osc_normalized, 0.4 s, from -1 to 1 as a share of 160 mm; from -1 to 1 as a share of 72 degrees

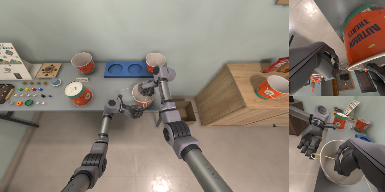R 580 -15 926, -31 6 -95, 31 95 -4, 0, tips 14 42 108, 21 49 109, 5 45 63, -12 43 56, -28 40 51. L 491 -5 909, 9 -98 19, 24 21 95, 0, tips 14 -42 108, 21 -48 109, 5 -45 63, -12 -43 56, -28 -40 51. Base. Head 0 62. Camera 224 0 1596, 47 0 -88, 0 -100 0

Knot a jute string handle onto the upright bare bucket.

[0.221, -0.095, 0.154, 0.145, -0.056, -0.150, 0.99, 0.000, 0.000, 0.000, 0.000, 0.000, 0.000, 0.000, 0.000, 0.000, 0.000, 0.000, 0.000, 0.000, 0.000, 0.000, 0.069, 0.029, 0.002, 0.007, -0.085, -0.195, 0.99, 0.000, 0.000, 0.000, 0.006, -0.005, 0.003, 0.000, 0.000, 0.000, 0.000, 0.000, 0.000, 0.000, 0.000, 0.000, 0.000, 0.000, 0.000, 0.000, 0.000]
